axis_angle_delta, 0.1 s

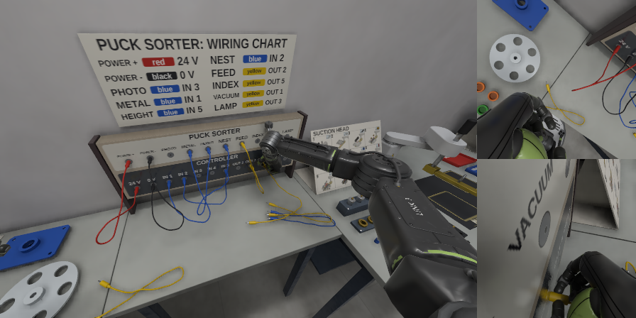R 651 -308 130, 52 34 -78, -5 -90 -42, 0, tips 14 36 105, 19 56 108, 6 45 63, -10 43 56, -22 42 51. L 348 299 327, -4 -87 -49, -37 -44 82, 14, tips 17 -26 106, 17 -68 108, 7 -44 74, -10 -40 66, -21 -39 59. Base. Head -17 36. Camera 105 -25 608, 77 -24 -59, -29 -96 0

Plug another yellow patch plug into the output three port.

right position: 0.5 0.1 0.1; rotation: 0.30 -0.84 0.45 0.3; gripper: 0.0; thumb: 0.6 1.7 -0.9; index: 0.3 -1.6 -1.1; middle: 0.0 0.0 0.0; ring: 0.0 -0.1 0.0; little: 0.1 -0.1 0.0
left position: 0.0 0.0 0.0; thumb: 0.0 0.0 -0.1; index: 0.0 0.0 0.0; middle: 0.0 0.0 0.0; ring: 0.0 0.0 -0.1; little: 0.0 0.0 0.0
base: 0.0 0.0 0.0
